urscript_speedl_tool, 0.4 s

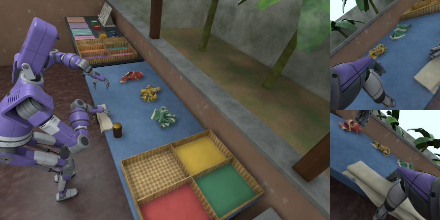R -382 1020 1022, 19 98 10, 87 -22 45, 96, tips 15 -9 124, 21 102 125, 4 102 125, -12 101 122. L -426 902 1237, 0 100 0, -98 0 -21, 77, tips 15 -1 124, 20 -93 125, 4 -93 125, -13 -93 122. Base. Camera 1025, 7 66 75, 99 -11 0

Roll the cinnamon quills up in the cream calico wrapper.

speedl(in_tool([-0.001, -0.012, -0.003, -0.10, -0.01, 0.00]), a=5) # right
rq_move(34) # right
set_thumb([0.000, 0.005, -0.001]) # right
set_index([-0.001, -0.014, 0.000]) # right
set_middle([0.000, -0.015, 0.000]) # right
set_ring([0.000, -0.008, 0.000]) # right
speedl(in_tool([0.000, 0.000, 0.000, 0.00, 0.00, 0.00]), a=5) # left
rq_move(52) # left
set_thumb([0.000, 0.000, 0.000]) # left
set_index([0.000, 0.000, 0.000]) # left
set_middle([0.000, 0.000, 0.000]) # left
set_ring([0.000, 0.000, 0.000]) # left
set_base([0.000, 0.000, 0.000])
